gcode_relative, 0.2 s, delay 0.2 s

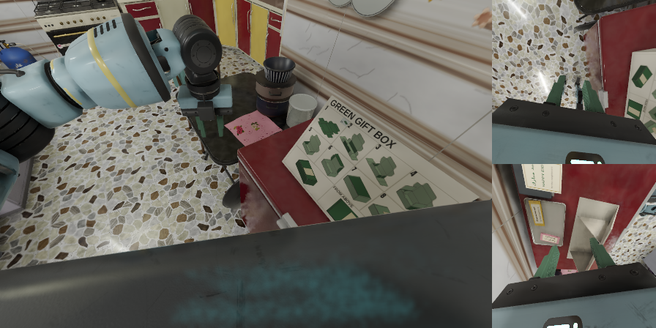R 260 -572 310, 17 15 -97, -69 73 -1, 59. L 478 26 272, 7 2 -100, -5 -100 -2, 34. Base. Head -8 52. Camera 100 -11 604, 61 -9 -79, -14 -99 0

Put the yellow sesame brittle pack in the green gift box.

T1 G91 G1 X23.3 Y-20.9 Z-25.8 A-0.2 B0.3 C-4.5 S59.1
